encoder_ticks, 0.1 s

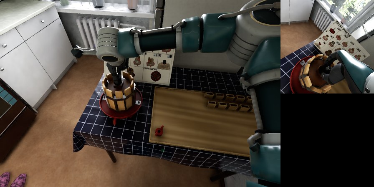R joints 108 11 -106 97 71 -71 86, 549 117 213, -4 1 -100, 100 9 -4, 28, tips 16 24 124, 24 67 125, 6 68 125, -11 43 56, -22 42 51. Torso joints 629. Base. Camera 132 2 597, 65 2 -76, 4 -100 0
3280,2177,847,3148,2854,1245,3029,28,16,24,124,24,67,125,6,68,125,-11,43,56,-22,42,51,629,0,0,2048

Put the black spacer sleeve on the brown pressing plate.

3273,2176,844,3150,2845,1248,3036,13,17,42,120,23,59,123,5,58,122,-11,44,55,-22,42,51,629,0,0,2048
